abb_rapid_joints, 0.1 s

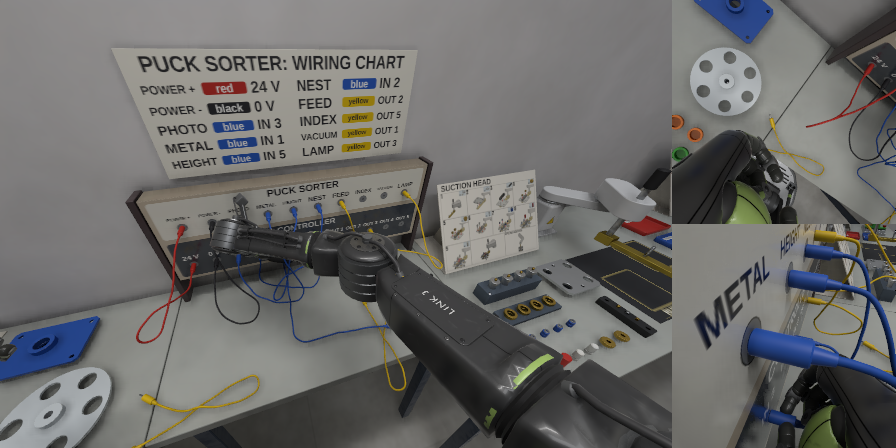R joints 81 -8 -91 45 42 -98 157, 645 -20 133, 53 6 -85, -3 -100 -9, 0, tips 13 36 106, 18 57 109, 7 45 62, -10 43 56, -22 42 51. L joints 55 90 -30 117 118 -89 105, 346 299 327, -4 -87 -49, -37 -44 82, 14, tips 17 -26 106, 17 -68 108, 7 -44 74, -10 -40 66, -21 -39 59. Torso joints 474. Base. Head -17 36. Camera 102 -23 609, 78 -24 -59, -29 -96 0
T_ROB_R: MoveAbsJ [80.7,-8.5,-90.5,45.1,41.9,-97.6,157.2], vmax, fine, tool0;
T_ROB_R: g_MoveTo 0.0;
T_ROB_R: Set_thumb [13.4,35.9,105.5];
T_ROB_R: Set_index [18.3,56.6,109.4];
T_ROB_R: Set_middle [6.7,45.0,62.4];
T_ROB_R: Set_ring [-9.9,43.3,55.6];
T_ROB_R: Set_little [-22.0,42.3,50.7];
T_ROB_L: MoveAbsJ [54.9,90.4,-30.2,116.7,118.5,-88.9,105.1], vmax, fine, tool0;
T_ROB_L: g_MoveTo 14.1;
T_ROB_L: Set_thumb [17.1,-26.5,106.5];
T_ROB_L: Set_index [17.3,-67.5,108.0];
T_ROB_L: Set_middle [6.6,-43.6,73.7];
T_ROB_L: Set_ring [-9.6,-40.1,65.9];
T_ROB_L: Set_little [-21.1,-39.2,59.3];
Set_torso [474.2];
Set_base [0.0,0.0,0.0];
Set_head [-17.0,35.9];

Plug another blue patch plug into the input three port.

T_ROB_R: MoveAbsJ [80.6,-7.4,-90.3,47.7,41.6,-98.5,158.1], vmax, fine, tool0;
T_ROB_R: Set_thumb [19.3,53.1,95.4];
T_ROB_R: Set_index [22.7,38.4,96.6];
T_ROB_R: Set_middle [6.7,45.0,62.3];
T_ROB_R: Set_ring [-10.0,43.5,55.5];
T_ROB_R: Set_little [-21.6,42.4,50.6];
T_ROB_L: MoveAbsJ [54.9,90.4,-30.2,116.7,118.5,-88.9,105.0], vmax, fine, tool0;
T_ROB_L: Set_thumb [17.1,-26.4,106.0];
T_ROB_L: Set_index [17.2,-67.8,108.2];
T_ROB_L: Set_middle [6.6,-43.6,73.8];
T_ROB_L: Set_ring [-9.7,-40.3,65.3];
T_ROB_L: Set_little [-20.8,-39.0,58.9];
Set_base [0.2,0.0,0.0];
